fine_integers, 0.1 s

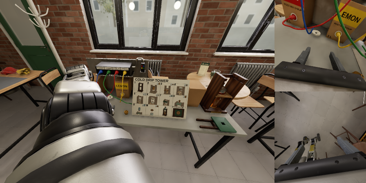R 325 -301 325, 0 0 -100, 0 -100 0, 110. L 153 657 47, 44 81 -38, 89 -45 6, 65. Base. Head 60 35. Camera 84 76 588, 41 71 -58, 87 -50 0
32453,-30118,32547,-31406,-13,-7,11000,15297,65678,4687,-18871,-12109,-13066,6463,0,0,0,10503,6182

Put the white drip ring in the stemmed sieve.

32454,-30122,32539,-31416,-13,-4,11000,16371,68835,3663,-18754,-11639,-13075,6463,0,-3,-4,10488,6184
